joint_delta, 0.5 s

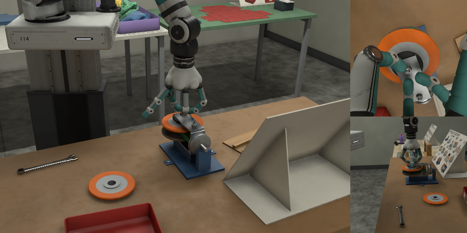R joints -58 40 106 0 33 18, 333 439 124, 0 0 -100, 77 64 0, 22, tips 0 -19 133, 112 -36 129, 11 15 133, -12 15 133, -112 -37 129. Torso joints 861. Camera 1439 381 664, -89 3 -45, 3 100 1

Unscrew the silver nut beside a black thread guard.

R502504499501499329500t500500499i500500500m500500500r500500500l500500500
